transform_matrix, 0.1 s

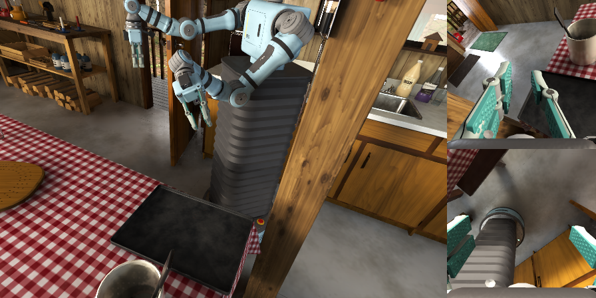R 553 -212 366, 0 0 -100, 0 -100 0, 120. L 430 403 386, -4 90 -42, 88 -17 -44, 26. Camera 600 954 698, -34 -75 -57, -93 35 10
right matrix: 1.000 0.000 -0.002 0.553 0.000 -1.000 0.000 -0.212 -0.002 0.000 -1.000 0.366; gripper: 0.120
left matrix: 0.472 0.881 -0.043 0.430 0.392 -0.165 0.905 0.403 0.790 -0.444 -0.424 0.386; gripper: 0.026

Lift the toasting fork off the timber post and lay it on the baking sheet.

right matrix: 1.000 0.000 -0.001 0.553 0.000 -1.000 0.000 -0.212 -0.001 0.000 -1.000 0.366
left matrix: 0.367 0.924 -0.110 0.401 0.344 -0.025 0.939 0.410 0.864 -0.383 -0.327 0.405
